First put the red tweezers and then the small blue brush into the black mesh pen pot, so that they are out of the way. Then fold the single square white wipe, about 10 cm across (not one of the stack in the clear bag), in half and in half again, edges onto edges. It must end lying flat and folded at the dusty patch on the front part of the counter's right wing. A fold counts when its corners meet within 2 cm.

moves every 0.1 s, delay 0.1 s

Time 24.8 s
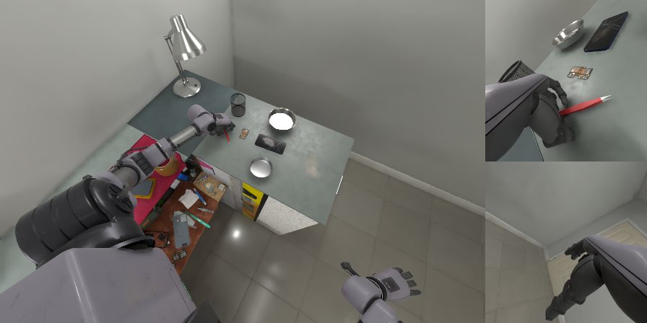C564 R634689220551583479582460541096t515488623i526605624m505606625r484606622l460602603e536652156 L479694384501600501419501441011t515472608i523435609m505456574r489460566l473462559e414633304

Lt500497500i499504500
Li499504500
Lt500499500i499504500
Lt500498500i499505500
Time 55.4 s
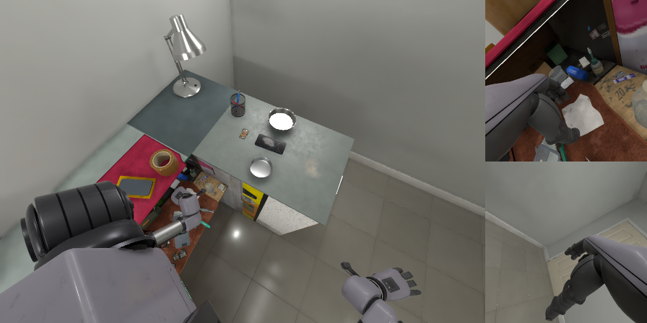C564 R634689220551583479582460541096t515488623i526605624m505606625r484606622l460602603e536652156 L429730305498600501579502439056t515487624i524416625m505415625r489460566l473462559e404643234

L497513504t500497500i499507500m500508500
L498513501t500498500i500502500m500502500r500500499
L499514500t500502500i500501500m500500501r500500501
L500513500t500498500i500504500m500503500r500500501
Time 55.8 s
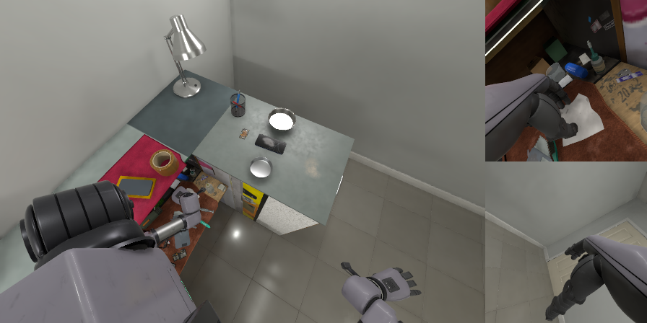C564 R634689220551583479582460541096t515488623i526605624m505606625r484606622l460602603e536652156 L427736307498600501580502441039t515480624i523426625m505426625r489460566l473462559e406644237

L501508500i500502500m500502500r500500501
Lt501492499i500504500m500504499r500500498l500500498
Lt501498500i500501500m500502500r500500499l500500501
L499501500t501497500i500503500l500500501
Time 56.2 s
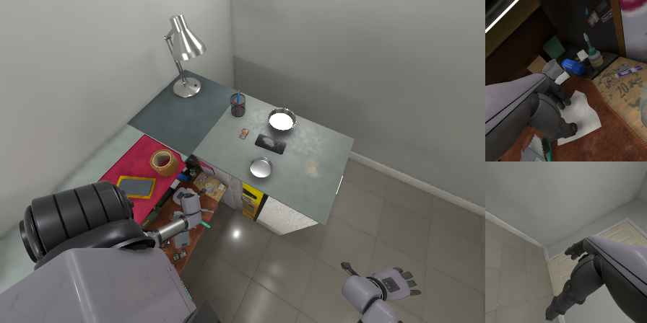C564 R634689220551583479582460541096t515488623i526605624m505606625r484606622l460602603e536652156 L428739307499600501580502441035t514478624i523429625m505428625r489460566l473462559e408645238

Lt501494499i500505499m500504499r500500498l500500499
Lt501491498i500506499m500504499r500500497
Lt501493498i500504499
L500501500t500498500i500501500r500500497l500500498
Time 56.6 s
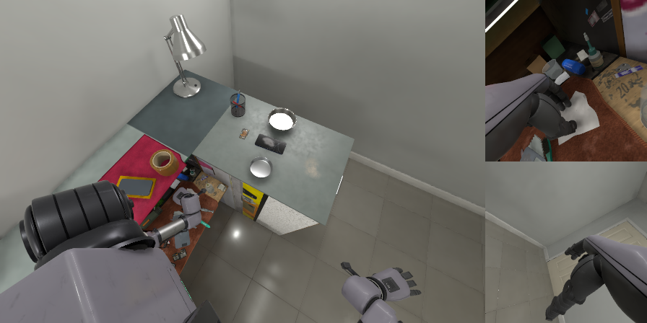C564 R634689220551583479582460541096t515488623i526605624m505606625r484606622l460602603e536652156 L427739307499600501580502441025t515473624i522433625m505432624r489460564l473462558e408645238

L500501500t499502501r500500497l500500498
L500502500t499503501m500499501r500499498l500500498
Lr500499500l500499499
Lm500500501
Lr500500502l500500501
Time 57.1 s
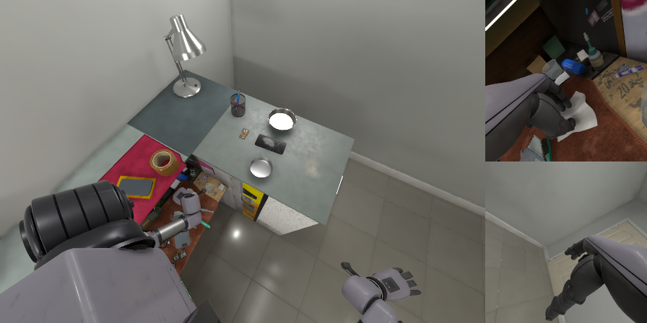C564 R634689220551584479582460541096t515488623i526605624m505606625r484606622l460602603e536652156 L427739307498600501580502441021t515470623i522435625m505433625r489459561l473462555e408645238

Lt500503501
Lr500501502l500501502
hold
Lr500500502
Ll500500501
Lt500500501i500501500m500501500
Lt501494499i500504500m500504499r500500499l500500499
Lt501486496i499507498m500507497r500500497l500500498
Lt502483495i499509498m500509497
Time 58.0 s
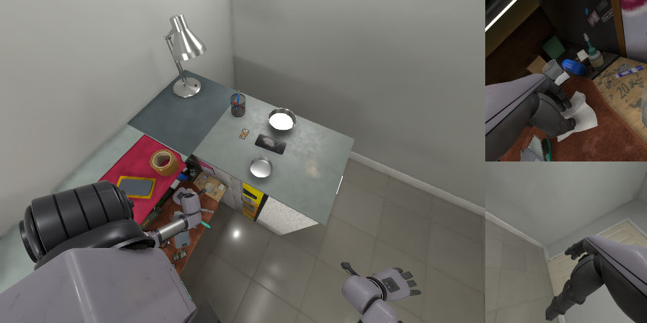C564 R634689220551584479582460541096t515488623i526605624m505606625r484606622l460602603e536652156 L427739307499600501580502441019t515469624i522436625m505435625r489459564l473462558e408645238

L500501499t501486495i499508498r500500497l500500498
Lm500504499r500500497l500500498
L500501499t500495499i500505499m500503500l500500498
L500502500i500506499m500503500r500499497l500499498
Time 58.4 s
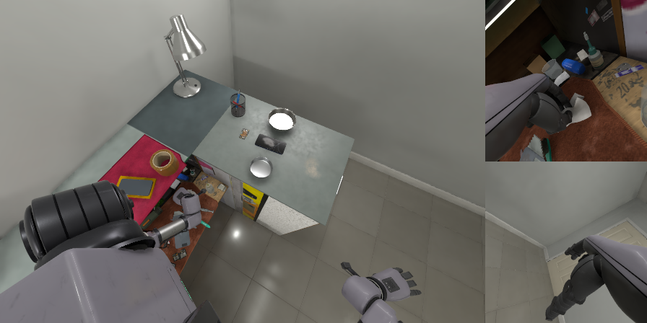C564 R634689220551584479582460541096t515488623i526605624m505606625r484606622l460602603e536652156 L427739307498600501580502441000t516456619i521442624m505443622r489459560l473462555e408645238

L500502500t501494499l500499498
Lt501493498i499507498m500504499r500499498l500499498
Lt501492497i499508498m500504499r500499498l500499498
hold
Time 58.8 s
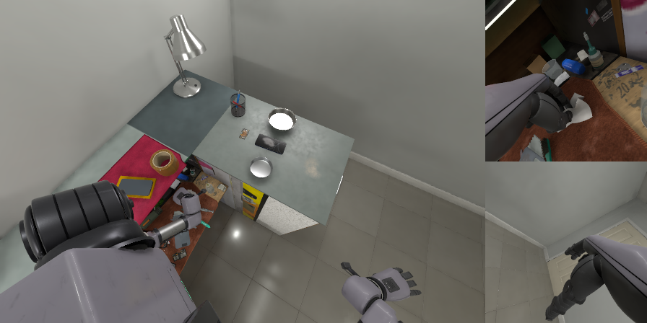C564 R634689220551583479582460541096t515488623i526605624m505606625r484606622l460602603e536652156 L427739307498600501580502441000t516456621i521443624m505445623r488458557l473461552e408645238

Lt501491497m500504499r500499499l500499499
L501498499i499508497m500504498l500499499
L502493498i499509497m500505498
L503488497t501490496
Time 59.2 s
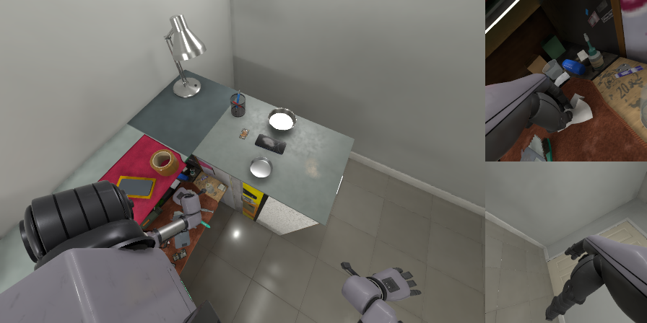C564 R634689220551584479582460541096t515488623i526605624m505606625r484606622l460602603e536652156 L428738307498600501580502441000t516456621i521443625m505446623r488457556l472460551e408645238

L504484498
L504485498t501489496
L502492499
hold
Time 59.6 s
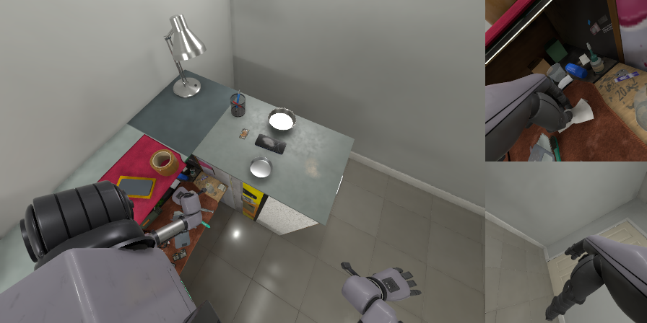C564 R634689220551584479582460541096t515488623i526605624m505606625r484606622l460602603e536652156 L429733306498600501580502441000t516456621i521443625m505446623r488457556l472460551e406644235

Li499510497m500505498
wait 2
L508488496t502488495i499511496m500506498
L517476491
L525467488499503501500
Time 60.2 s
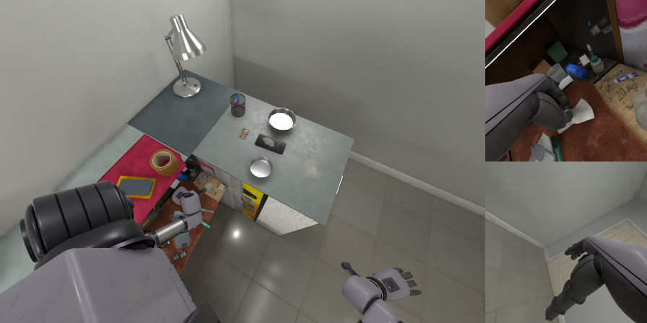C564 R633689220551584479582460541096t515488623i526605624m505606625r484606622l460602603e536652156 L430731306499600501580502441000t515456622i521444625m505447623r488457556l472460551e406644234

L529462489498508502500
L529460493496518504500t502487495m500506497
L529459497494528506500
L529459501493534508500
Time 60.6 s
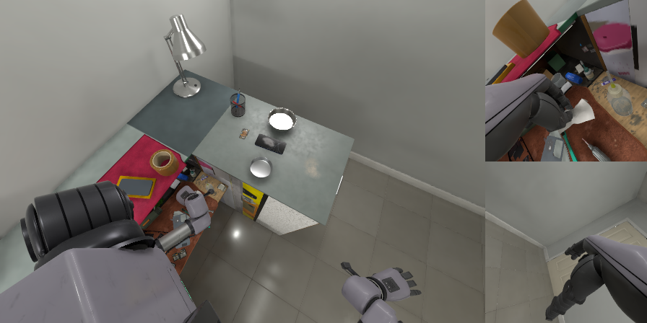C564 R634689220551583479582460541096t515488623i526605624m505606625r484606622l460602603e536652156 L441715302496600499572502431000t515456622i521444625m505447624r488457556l472460551e411643225

L529458504493536508500i499511496
L528458507496536504500
L524459509499536500500
L522458512500537499500
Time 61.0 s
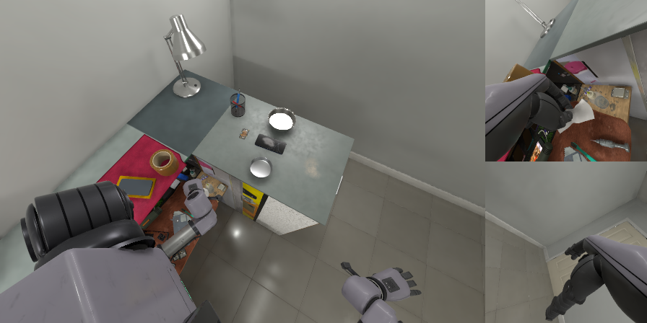C564 R634689220551583479582460541096t515488623i526605624m505606625r484606622l460602603e536652156 L453698303484599495529500404000t515456622i521444626m505447624r488457556l472460551e416642219

L522459513500536498500
L526462514500536498500
L529467512500536498500
L539477510499534497500
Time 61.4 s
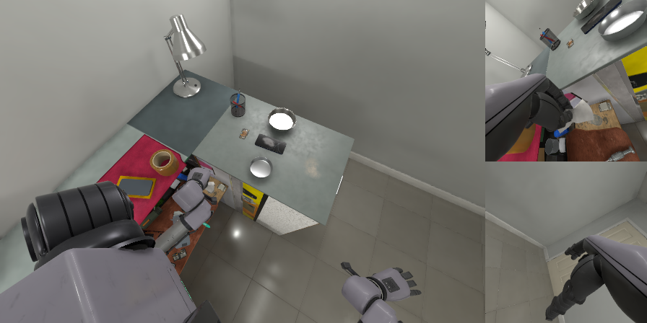C564 R634689220551584479582460541096t515488623i526605624m505606625r484606622l460602603e536652156 L463681308485599503477500403000t515456622i521444625m505447624r488457556l472460551e413642221

L547487508498531496500
L553494506498528495500
L554497505498527495500
L554499504498527495500
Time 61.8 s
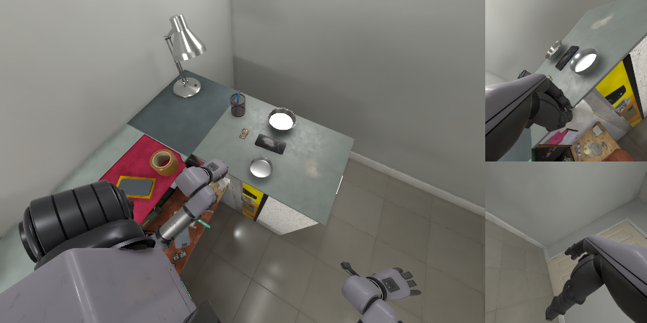C564 R634689220551583479582460541096t515488623i526605624m505606625r484606622l460602603e536652156 L482674312492599507436501423000t515456622i521445625m505447624r488457556l472460551e419648232

L554500505498527496500
L554500505498527496500
L555500505498527496500
L554500505498527496500
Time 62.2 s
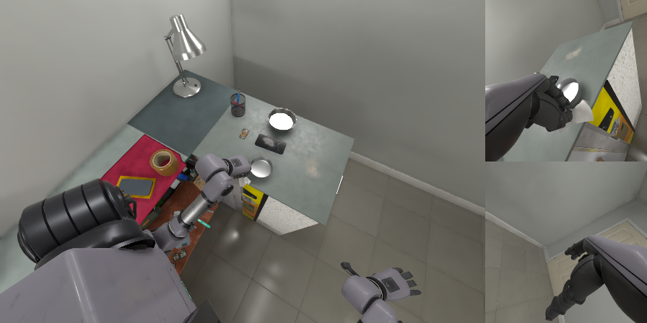C564 R634689220551583479582460541096t515488623i526605624m505606625r484606622l460602603e536652156 L505673314500600507411504454000t515456622i521445625m505447624r488457556l472460551e434654244

L555500506497527496500
L553500506497526496500
L553500506497527496500
L554500505498527495500
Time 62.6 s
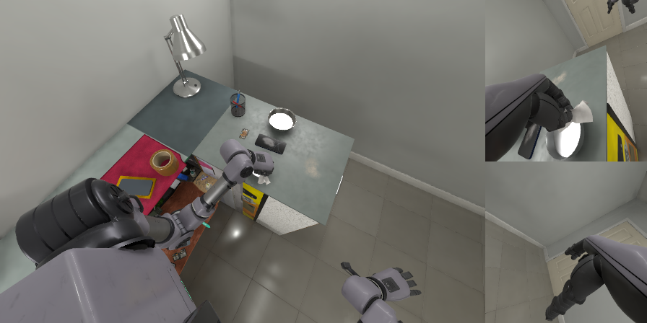C564 R634689220551583479582460541096t515488623i526605624m505606625r484606622l460602603e536652156 L527673317507600503401508491000t515456622i521445625m505447624r488457556l472460551e450655259

L554499505498527495500
L554499505498526496500
L551500505498525497500t503486494
L542500504498521497500
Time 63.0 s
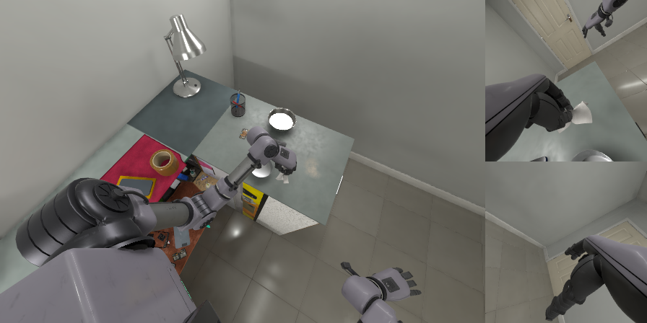C564 R634689220551583479582460541096t515488623i526605624m505606625r484606622l460602603e536652156 L550673319513599496405514530000t514457622i521445625m505447624r488457556l472460551e469650274

L531500503499515498500
L516500501499508499500
L505500500
hold
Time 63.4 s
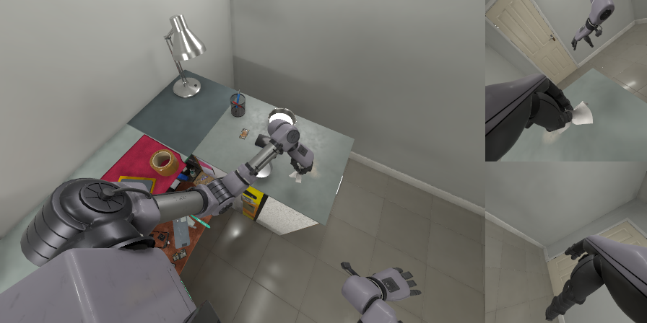C564 R634689220551583479582460541096t515488623i526605624m505606625r484606622l460602603e536652156 L564673320514599491415517551000t514456622i521445625m505447624r488457556l472460551e483641283

hold
hold
B501499500
B505494501
B512484501
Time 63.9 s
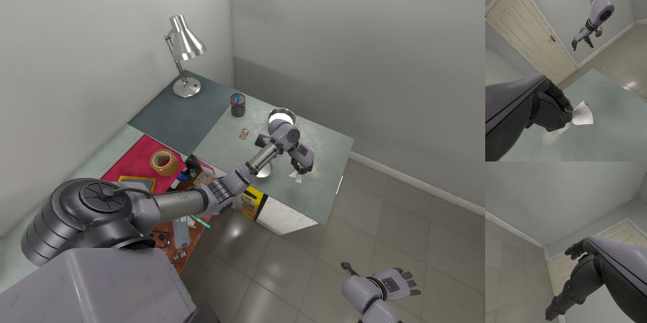C564 R634689220551584479582460541096t515488623i526605624m505606625r484606622l460602603e536652156 L564673320515599491415517551000t514456622i521445625m505447624r488457556l472460551e483641283

B521474502
B528466503
B533459504
B538453504
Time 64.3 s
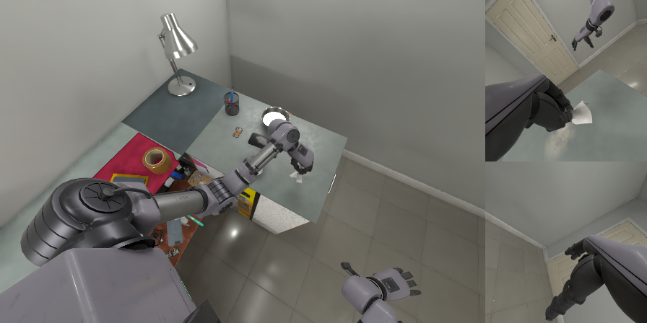C564 R633688220551583479583460540096t515488623i526605624m505606625r484606622l460602603e534651158 L564672321515598491416517551000t514456622i521445625m505447624r488457556l472460551e483640285

B540450504
B542448504
B540450504
B539452504
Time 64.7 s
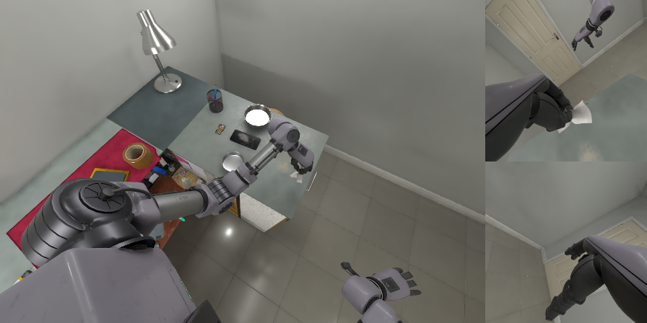C564 R637681224551583480581460542096t515488623i526605624m505606625r484606622l460602603e539645159 L566665324515598491415517549000t514456622i521445625m505447624r488457556l472460551e485634285

B534458504
B529464503
B522472502
B515481501
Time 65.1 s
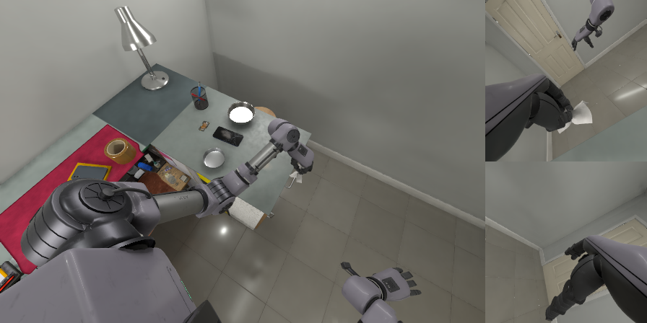C564 R634684223551583479582460540096t515488623i526605624m505606625r484606622l460602603e535648159 L564668323515598491416517551000t514456622i521445625m505447624r488457556l472460551e483637286

B507491501
hold
hold
hold
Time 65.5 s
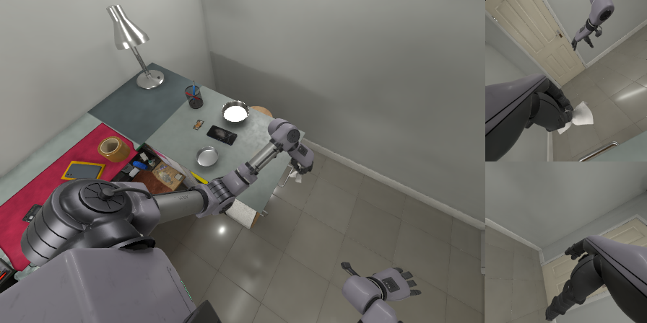C563 R629686222551584479583460540096t515488623i526605624m505606625r484606622l460602603e530649159 L561670323514599491416517552000t514456622i521445625m505447624r488457556l472460551e479638287

hold
hold
hold
L501515499496500501500
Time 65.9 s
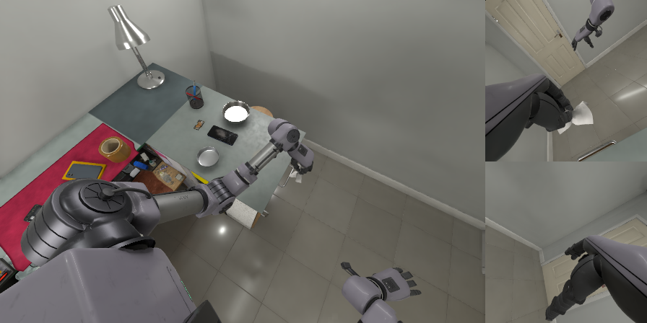C563 R629686222551583479583460540096t515488623i526605624m505606625r484606622l460602603e530649159 L561670323514599491416517552000t514456622i521445625m505447624r488457556l472460551e479638287

L501530499493500501500
L498536501493500501500
L495533503495500501500
L492527505498500503500
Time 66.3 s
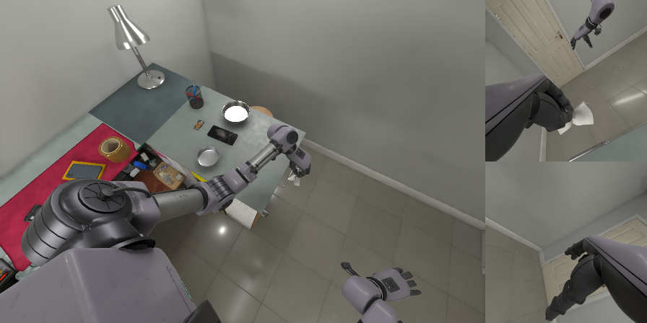C563 R629686222551583479583460540096t515488623i526605624m505606625r484606622l460602603e530649159 L561679322513598483416520550000t514456622i521445625m505447624r488457556l472460551e479637289

L489519507501500504500
L487507508505501506500
L486499507508501509500
L488495506509501508500
